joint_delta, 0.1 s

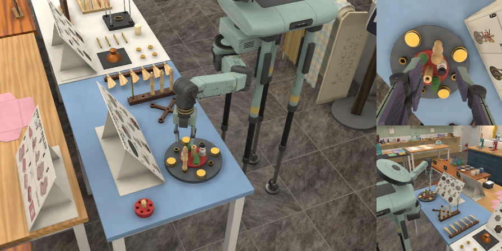R joints -79 112 79 55 77 111 139, 628 457 209, -1 0 -100, 86 -51 -1, 44. Torso joints 617. Base. Camera 1093 1553 1430, -29 -66 -70, -92 38 2

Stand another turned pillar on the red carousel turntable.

R481504479570479502475500 B500500500
